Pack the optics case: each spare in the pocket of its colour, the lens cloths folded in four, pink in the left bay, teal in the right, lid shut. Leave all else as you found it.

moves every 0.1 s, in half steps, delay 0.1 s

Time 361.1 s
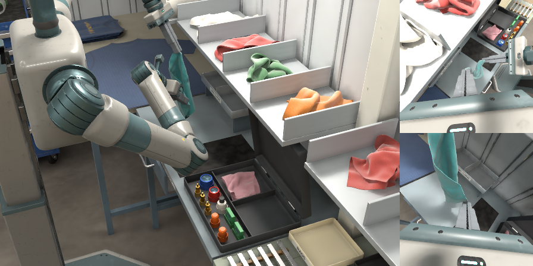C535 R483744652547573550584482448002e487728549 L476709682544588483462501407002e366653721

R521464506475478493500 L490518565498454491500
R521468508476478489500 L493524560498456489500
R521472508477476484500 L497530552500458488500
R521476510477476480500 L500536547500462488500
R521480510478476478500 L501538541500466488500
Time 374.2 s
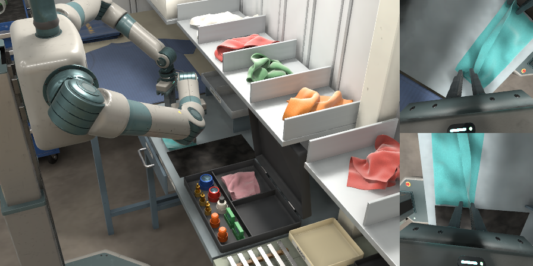C535 R485792650500600497596501528022e484715568 L465792700503600498458500409022e396674719

hold
R498490498 L498492500
R500484498 L500486500
R503474496 L502478502
R505466495 L504470503
R507458493502502498500 L503464505500498500500
R508456491504506499500 L503460505500494500500
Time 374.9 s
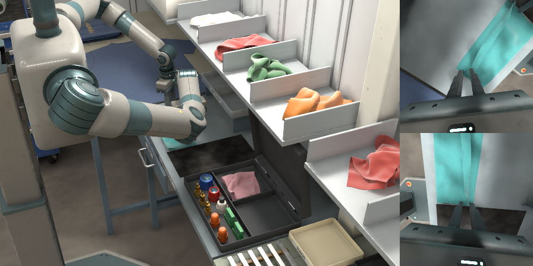C535 R486788650500600497596500528022e485714567 L465788701503600499458500409022e395672720

R504458487508518499500 L500462502500484498500
R501462482513528498500e528510460 L496468501500476498500
R498468477517536497500 L492476501501468496500
R497472473519540497500 L490480500499464496500e483490503
R497476473521542498500 L490484498499462496500
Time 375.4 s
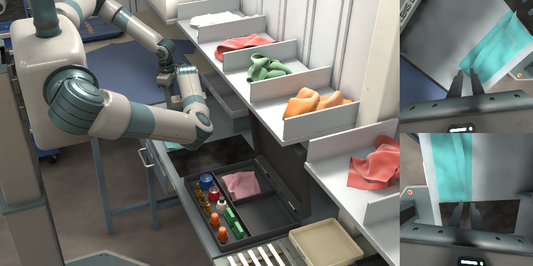C535 R486781647502600505599497511022e491717559 L465783701505600499473501404022e391670720

R496476475521544498500 L490484498499462496500
R496476475521544498500 L488484498500462498500
R496476475521544498500 L488484498500462498500
R496476475521542498500 L488486498500462498500
R498478475521542498500 L488486498499462496500
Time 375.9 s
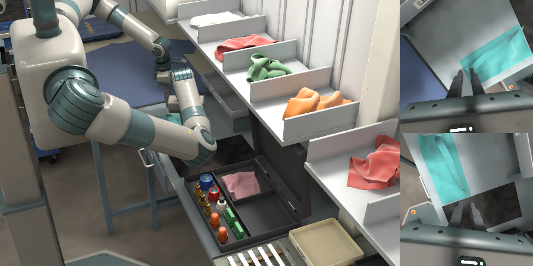C535 R486777643508598518598496482022e492724548 L463780702507600500498501400022e388669721

R499476473521542496500 L488484500499462496500
R499476473521542496500 L488484500501462496500
R499476473521544496500 L488484498501462496500
R499476473521542498500 L488486498501462496500
R500480476517536497500 L490486498500466498500
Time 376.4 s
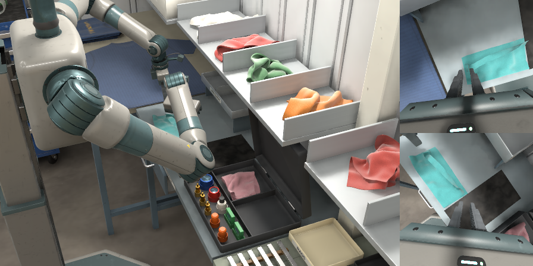C535 R486773638516595528589498454022e489731539 L461778702510600503523500403022e383668721

R500482480513528498500 L492488499498474498500
R498488487508518499500
L496496499500492500500
L498498498
hold
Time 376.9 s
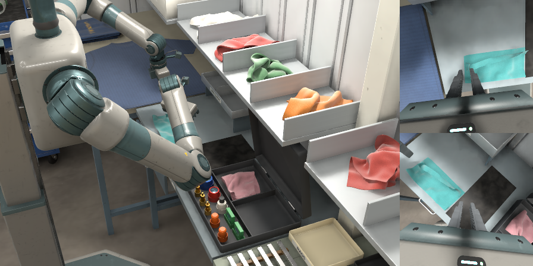C535 R485771636521593531582501443022e488734536 L460777702510599503534500406022e382668721

hold
hold
L495504495500500500485
L489512492500500502500
L482524487499500504500
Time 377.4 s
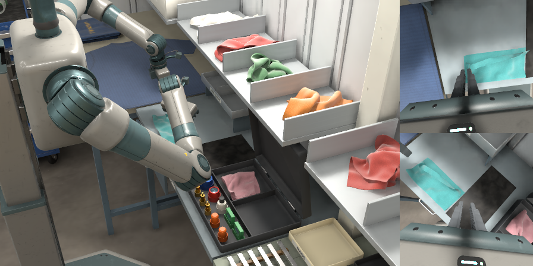C535 R486771636521593531582501443022e487735536 L460778702510599503535500406004e382668721

L479534482497500506500e516508499
L475540479497500508500
L476540477497500508500
L479540480499500508500
L484538485
